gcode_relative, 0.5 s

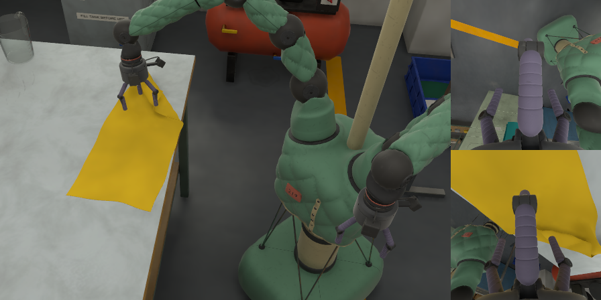R 435 -524 904, 2 21 -98, 48 -86 -17, 100. L 369 301 1046, 0 0 -100, 0 -100 0, 102. Camera 1048 569 2027, -46 -50 -73, -77 64 4

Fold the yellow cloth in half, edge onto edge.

T1 G91 G1 X32.6 Y27.5 Z-37.5 A-9.3 B0.8 C12.0 S99.6
T2 G91 G1 X0.0 Y0.4 Z-0.1
